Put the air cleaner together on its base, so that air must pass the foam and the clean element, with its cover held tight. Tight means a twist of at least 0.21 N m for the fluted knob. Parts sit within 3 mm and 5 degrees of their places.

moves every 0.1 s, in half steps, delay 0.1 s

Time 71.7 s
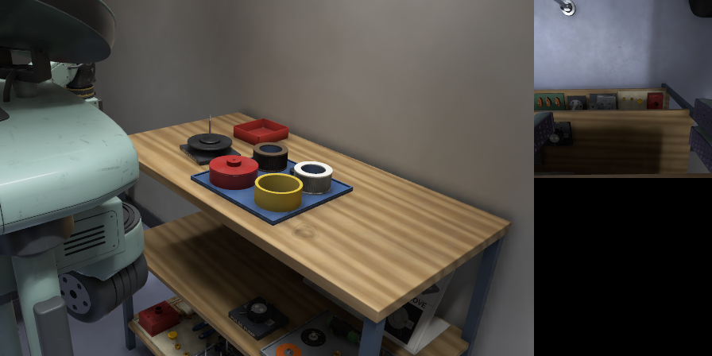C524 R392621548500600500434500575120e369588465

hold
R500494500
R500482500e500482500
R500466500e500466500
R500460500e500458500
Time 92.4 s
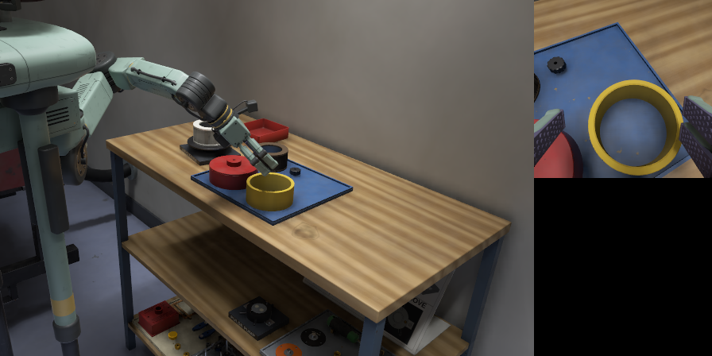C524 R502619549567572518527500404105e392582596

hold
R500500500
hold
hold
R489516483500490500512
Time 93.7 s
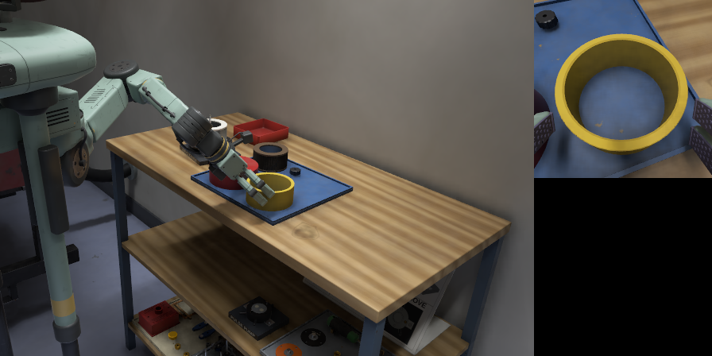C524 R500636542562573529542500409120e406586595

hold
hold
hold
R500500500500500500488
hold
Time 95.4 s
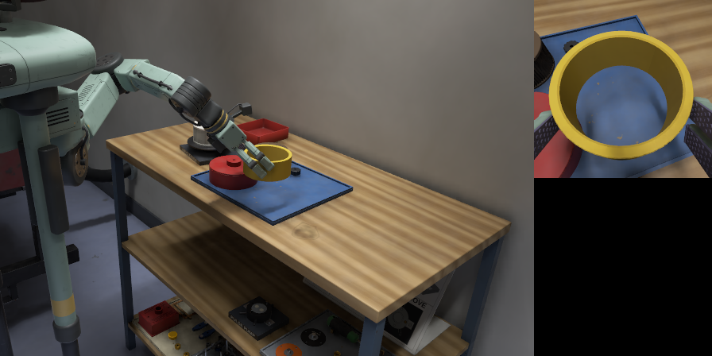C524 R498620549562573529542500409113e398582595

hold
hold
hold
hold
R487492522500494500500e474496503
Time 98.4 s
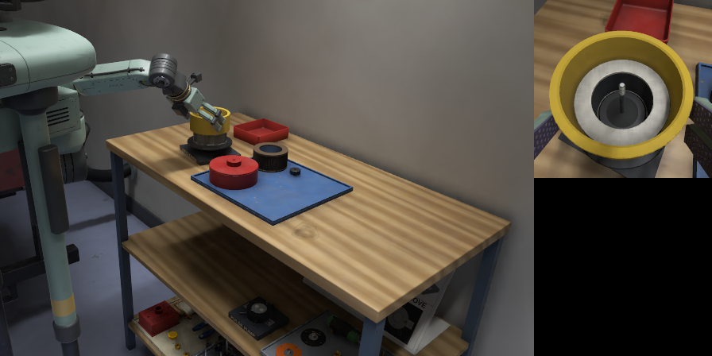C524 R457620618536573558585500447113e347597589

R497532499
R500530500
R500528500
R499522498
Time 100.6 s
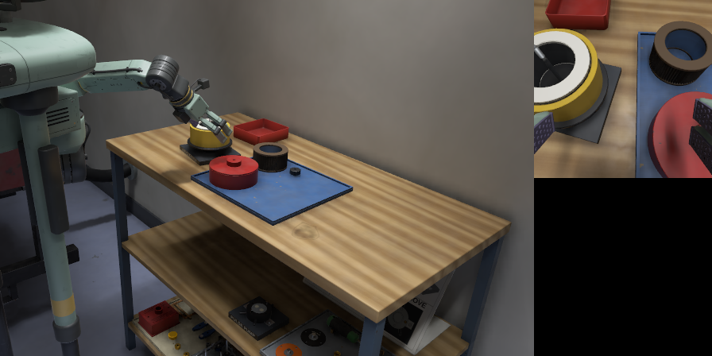C524 R467618592546576547571500430120e354593591

R555490423495522504500
R545490437494518502500
R534492452496514501500
R524496466498512501500
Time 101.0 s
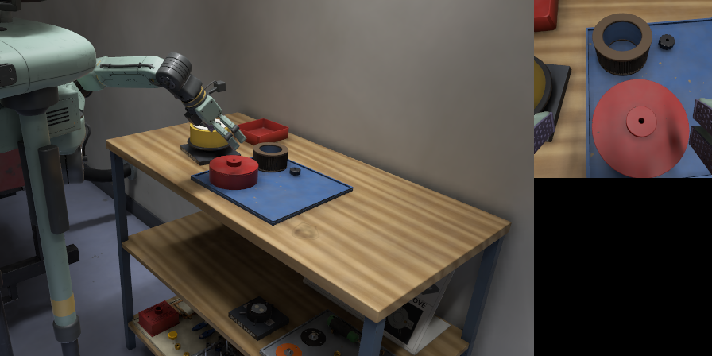C524 R478616577550578537560500420120e368588595

R513498483
R504500494
hold
hold
R501510502500500500460e497498499
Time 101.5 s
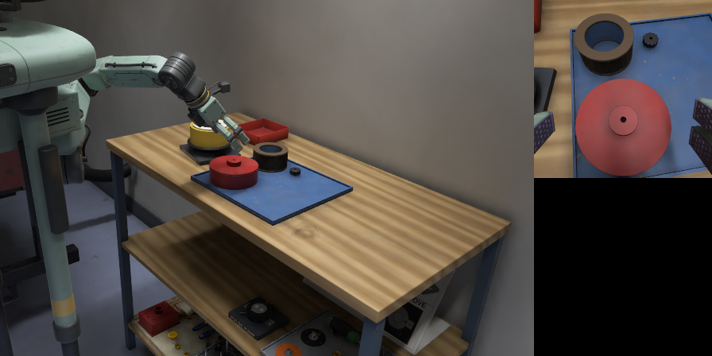C524 R480616573551579535557500418120e372587596

R503518501500500500460
R503524501500500500460
R503524501498500501460
R503522503500500500460
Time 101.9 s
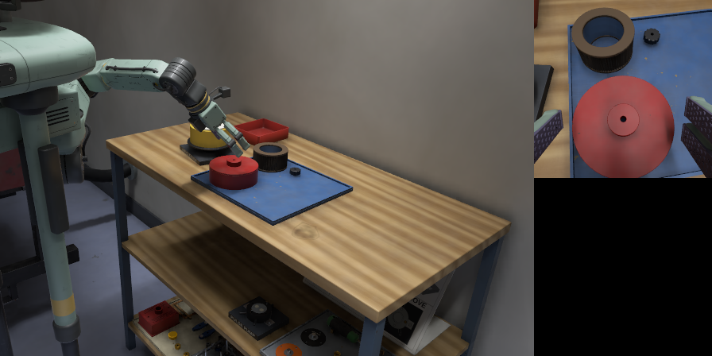C524 R480620574551579535557500418105e372588596

R505522502500500500460
R503524501500500500464
R503522501
R503524501
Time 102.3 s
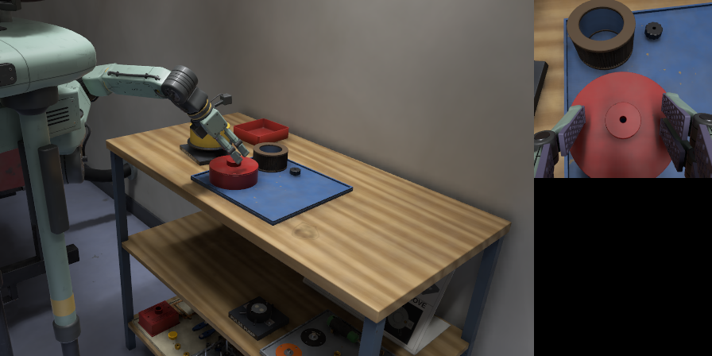C524 R481625574551579535557500418069e373591597

R503522501
R503514501
hold
hold
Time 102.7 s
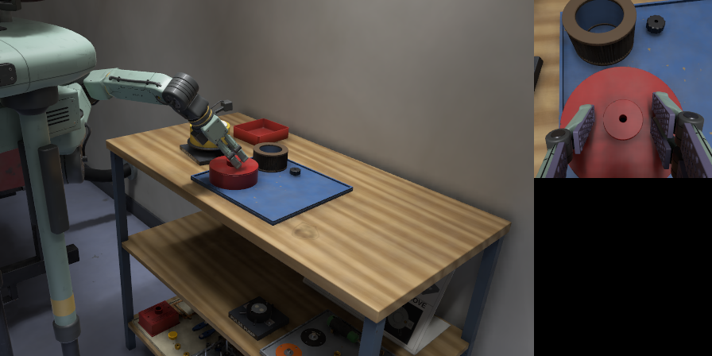C524 R482628574551579535557500418056e373593597

hold
R500500500500500500475
hold
hold
hold
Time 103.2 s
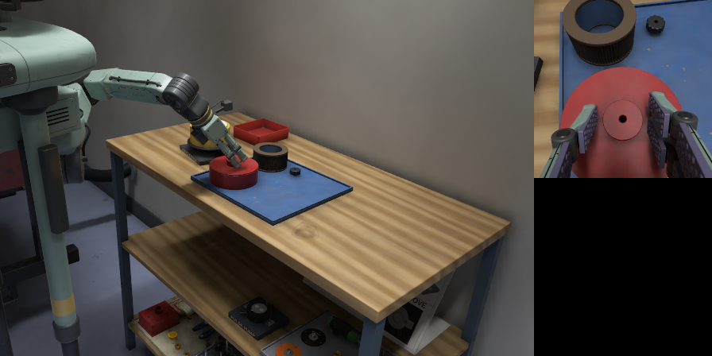C524 R482628574551579535557500418049e373593597

hold
hold
hold
hold
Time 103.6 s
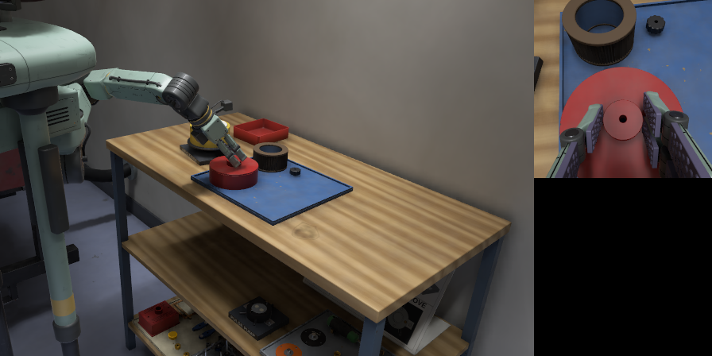C524 R482628574551579535557500418039e373593597

R498486501
R499460503
R497436510e493470492
R492424520e486470490
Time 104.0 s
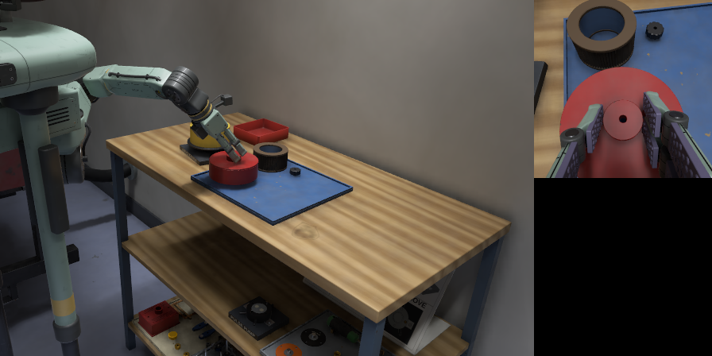C524 R482623575551579535557500418038e373591597

R487426530e481476490
R486438533e480486492
R492462524e487492494
hold
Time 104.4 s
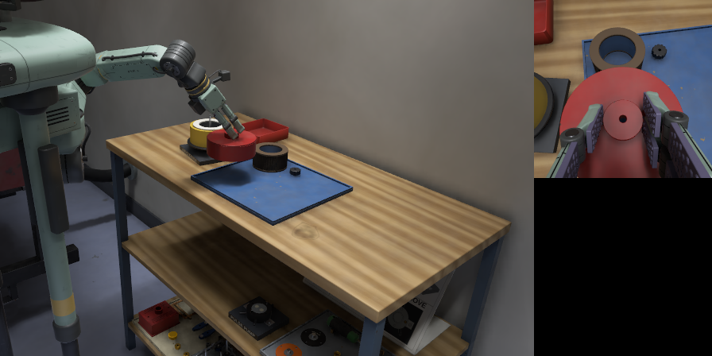C524 R479609581551579535557500418038e369586595

R499496503
hold
hold
R492486520500494500500
R483470542500488500500
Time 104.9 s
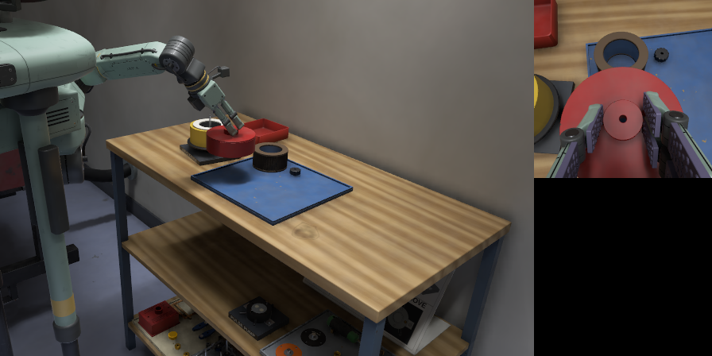C524 R479608582551579535557500418038e369586595

R471454566500480500500
R464448577500476500500
R462448588500474500500e473476484
R458454596502472499500
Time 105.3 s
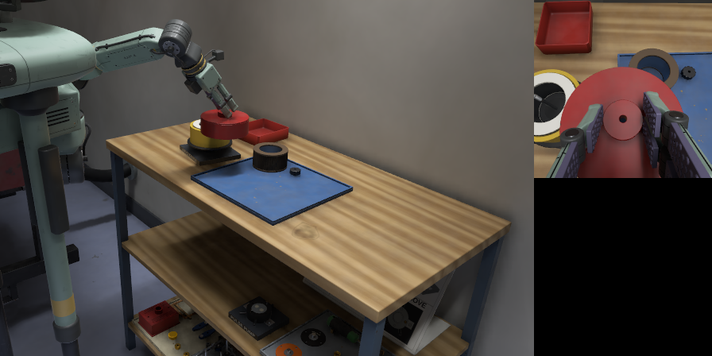C524 R473598596545579542569499427038e365584593

R456476597502472499500
R456498597502474499500
R465524579500480500500e475514496
R471540561501484502500
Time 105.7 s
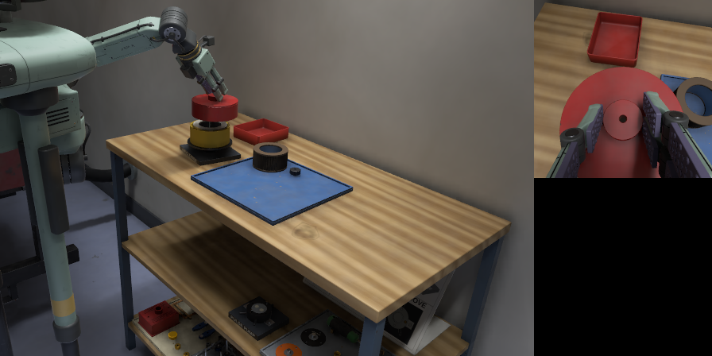C524 R465594614537579549580499440038e359582591

R482544538503490501500
R491538522
R495522510500498500500
hold
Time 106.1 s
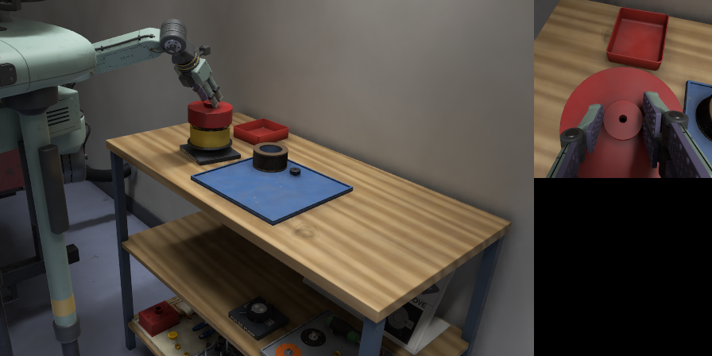C524 R460603624533579552585500447038e356586591

hold
R501498497
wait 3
R501498497
hold
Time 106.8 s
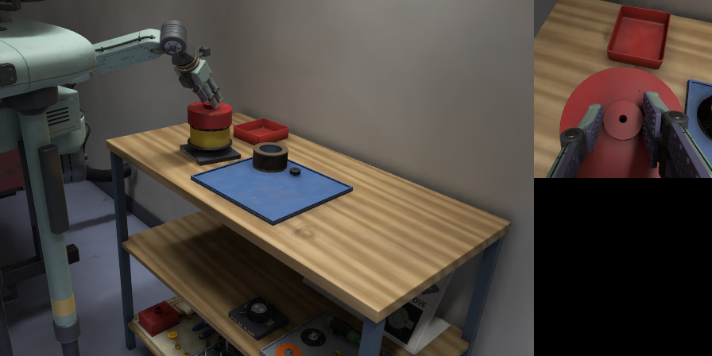C524 R460604624532579552585500447038e356587591

hold
R500500500
hold
R498502501
R499504503
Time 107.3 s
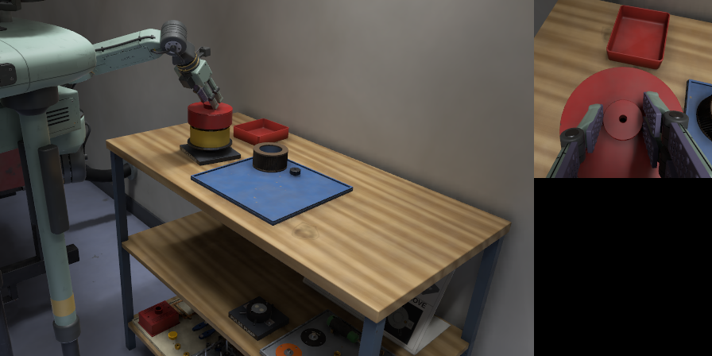C524 R461604623532579552585500447038e356587591

R499510503
R500520500
R500526500
R500528500
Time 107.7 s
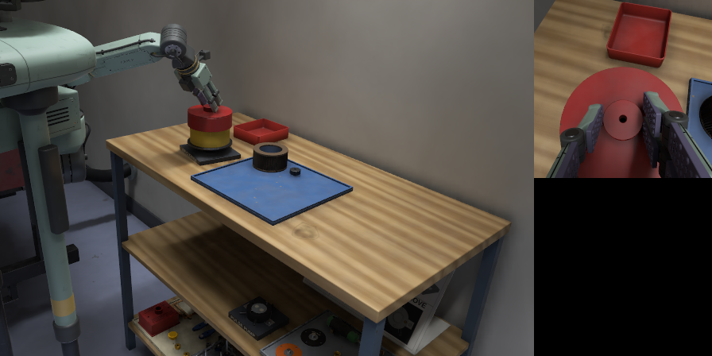C524 R460607624532579552585500447038e355588591

R500528500
R499528498e491510499
R499528498e491508499
R500526500
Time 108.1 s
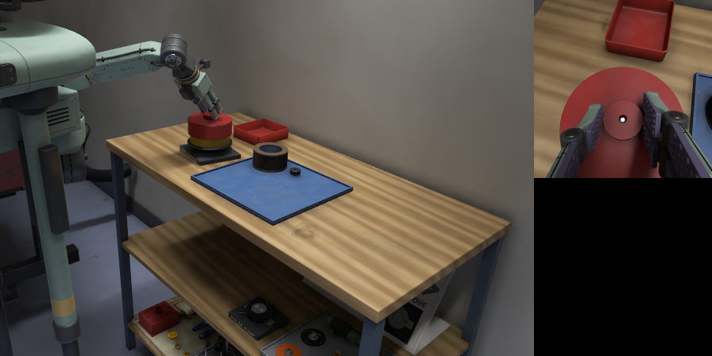C524 R460613624532579552585500447038e354591591

R500518500
hold
hold
R500504500500500500515
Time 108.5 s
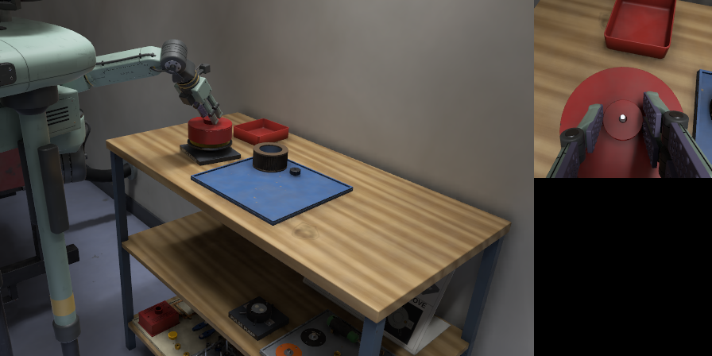C524 R460616624533579552585500447038e354593591

R500504500500500500513
hold
hold
hold
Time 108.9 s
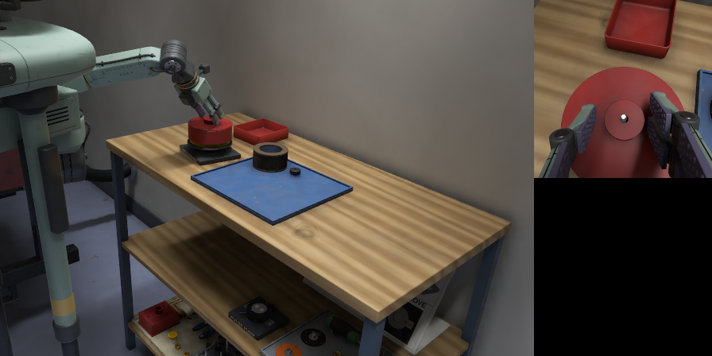C524 R460616624533579552585500447051e353593591

hold
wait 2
R497482480495488498500
R500464460488474496500
R526464448483458493500
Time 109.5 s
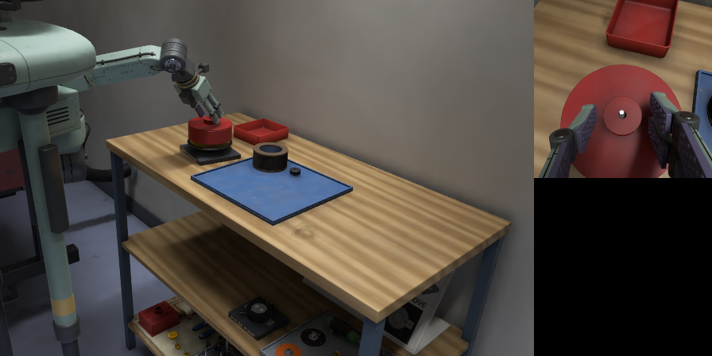C524 R460614621531580552588497452052e354592591

R553484451478446493500e597444516
R574506456476440494500e621454518
R582516462476440492500e628468513
R585520463476440492500e626482508
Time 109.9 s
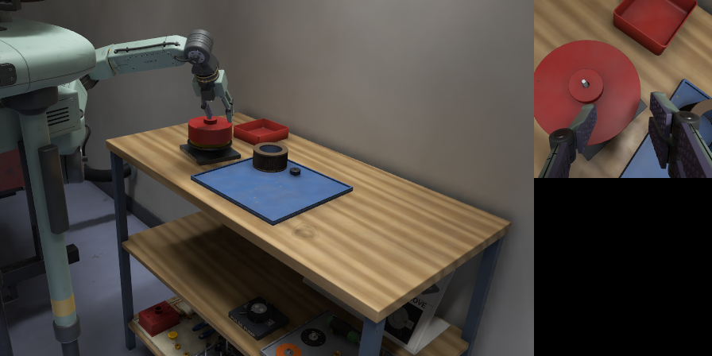C524 R469611613518585549598489483052e371582594

R586522463475440490500e624492502
R587522464475440490500e618500496
R585522465477440489500e611506490
R585522465478442491500e605512485
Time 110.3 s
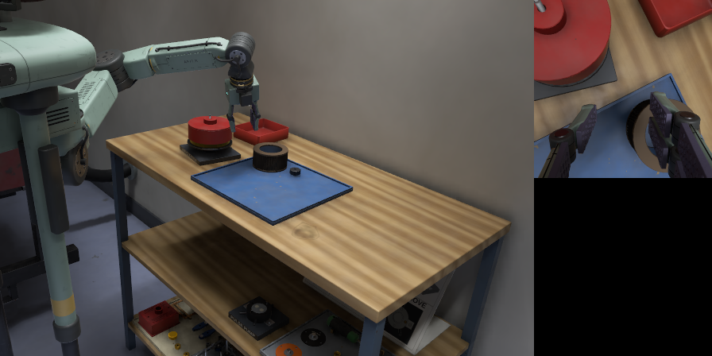C524 R487616605504593537594484529052e398580595

R585522463478442491500e601516481
R585522465477442489500e594518477
R585522465477442489500e588522473
R581520466478446491500e578520470
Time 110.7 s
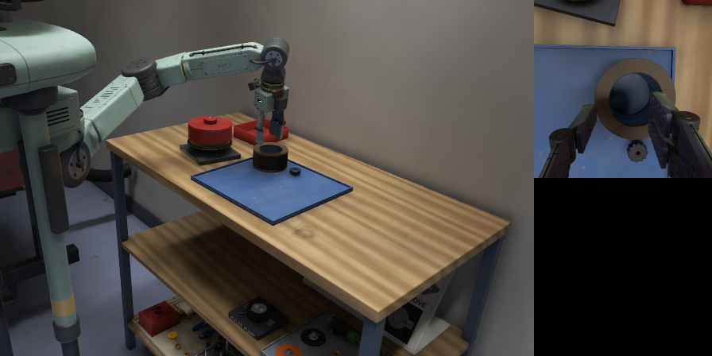C524 R507621596497598519568488572052e420583590

R576518468480448490500
R565516473484456491500
R548512481487468492500
R536508487492476495500
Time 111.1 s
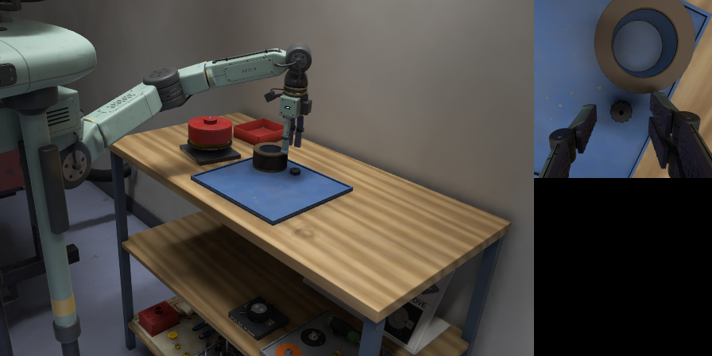C524 R521624591498600505541496591052e435587584

R523504492494484496500
R511502496
hold
R500500500500500500500
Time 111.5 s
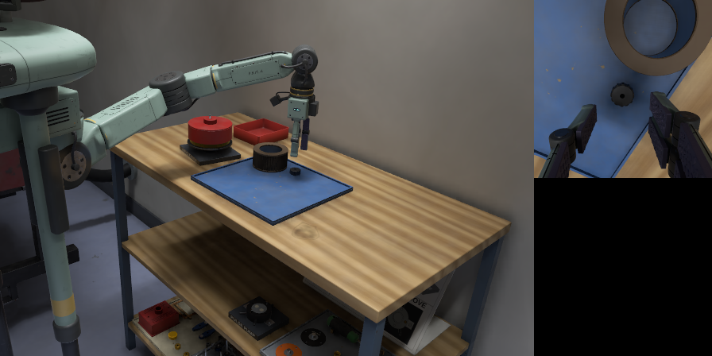C524 R526625589500600500529500596052e440589582

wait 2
R500522500500500500495
R499544498
R499558498e486524514
R500554500
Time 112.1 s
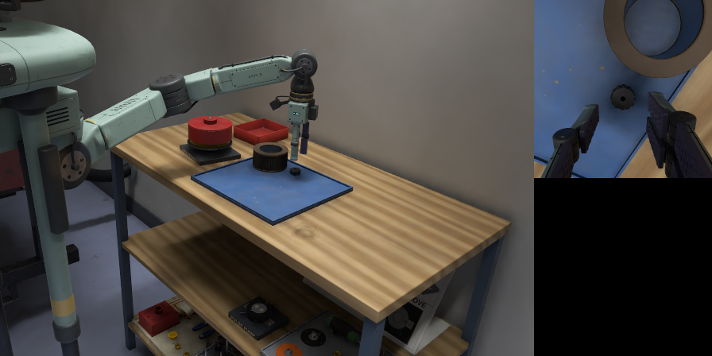C524 R526628588500600500529500596047e439591583

R499546498
R501542497
R500524500
R500508500
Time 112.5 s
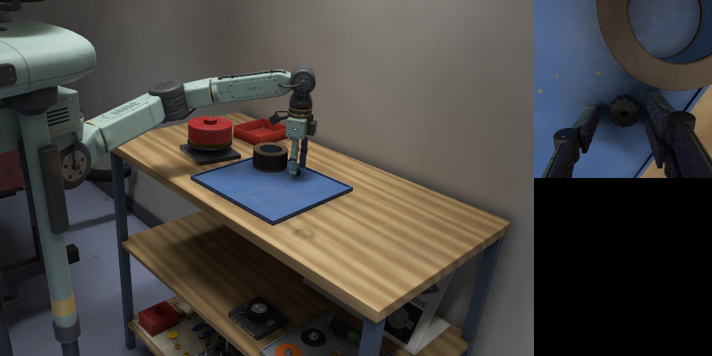C524 R526640588500600500529500596047e438596585

hold
hold
R500500500502500499475
hold
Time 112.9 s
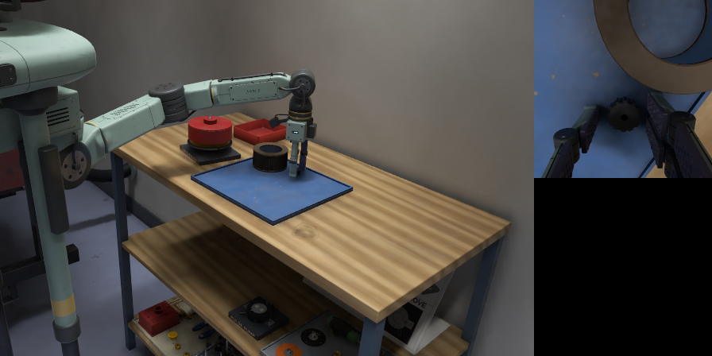C524 R526641588500600500529500596047e438597585

R500500500500500500500
hold
hold
hold
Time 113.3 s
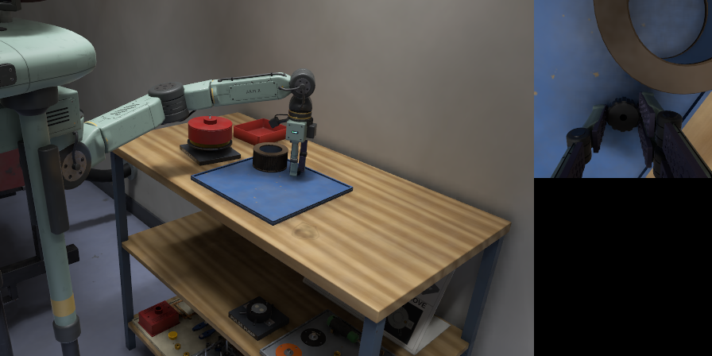C524 R526641588500600500529500596030e437597585

hold
hold
R500494500
R500466500500494500500
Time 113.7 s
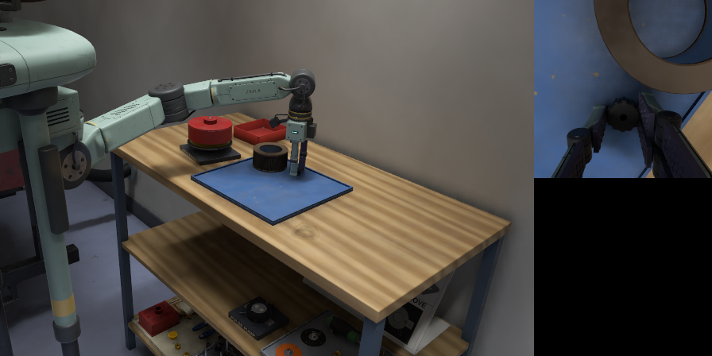C524 R526641588500600500529500596030e437597585

R500436500500484500500
R500420500500466500500e505454483
R499426498500450500500
R500442500500448500500
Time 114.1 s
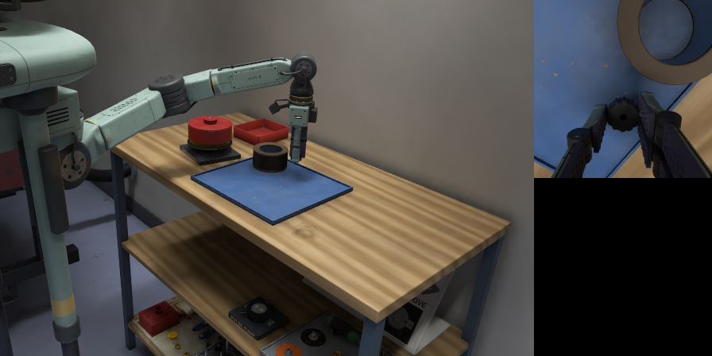C524 R526630588500600500517500599030e439591583

R500462500500458500500
R500480500500474500500
hold
hold
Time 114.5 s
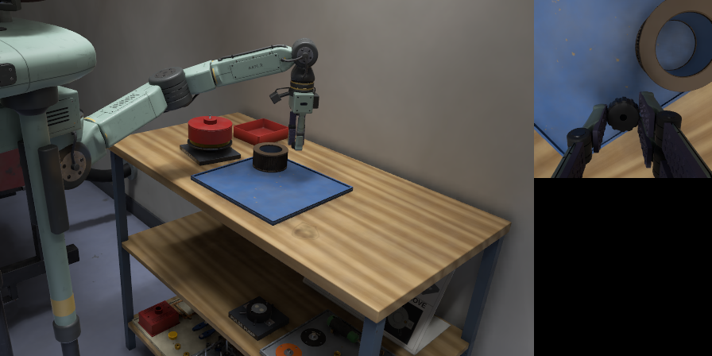C524 R526621588500600500486500599030e440586581

hold
hold
R491498505500492500500
R479496514500480500500
R465492521500466500500
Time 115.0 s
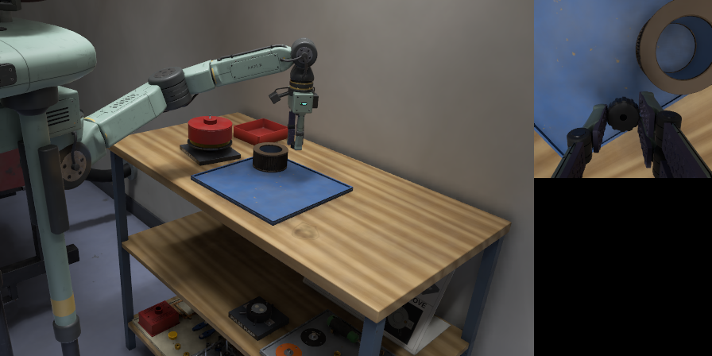C524 R526621588500600500484500599030e439586581

R454490527500454500500e456490524
R443488531500446500500e446486528
R438486535498440501500e442488527
R436486536498440501500e441490525
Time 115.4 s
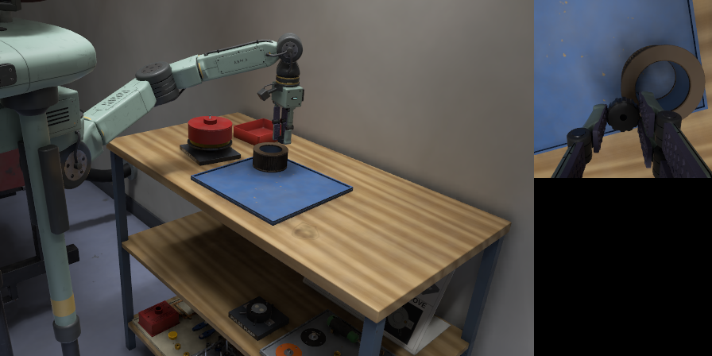C524 R515619594501600501450500587030e430584586

R436486536498438501500
R436486536500438500500
R436486536498436501500
R437486538499436503500e445488511
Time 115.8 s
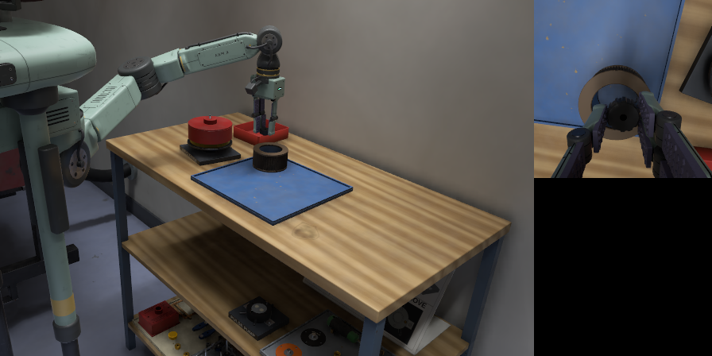C524 R502616602501600501417500556030e417583591

R435486538499436503500e441484508
R436486536500440500500e443484508
R436486536500438500500e443488506
R438488535500438500500e446488504
